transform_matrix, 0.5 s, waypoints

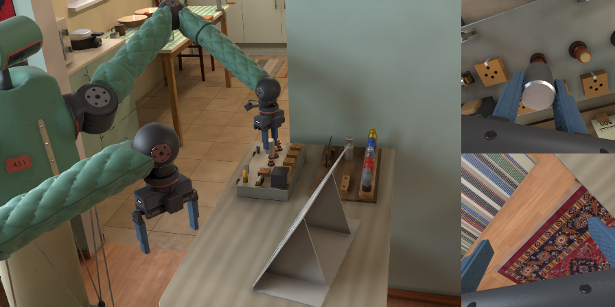R 797 68 330, 0 0 -100, 0 100 0, 110. L 304 779 129, -1 0 -100, -7 100 0, 33. Base. Camera 1647 -379 972, -73 53 -44, 62 78 -8
right matrix: -1.000 0.000 -0.002 0.797 0.000 1.000 -0.002 0.068 0.002 -0.002 -1.000 0.330; gripper: 0.110
left matrix: -0.997 -0.071 -0.007 0.304 -0.071 0.997 -0.001 0.779 0.007 -0.001 -1.000 0.129; gripper: 0.033
base: 0.000 0.000 0.000

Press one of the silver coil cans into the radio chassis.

right matrix: -1.000 0.000 -0.001 0.797 0.000 1.000 -0.001 0.068 0.001 -0.001 -1.000 0.330
left matrix: -0.997 -0.071 -0.007 0.304 -0.071 0.997 -0.001 0.779 0.007 0.000 -1.000 0.099; gripper: 0.023
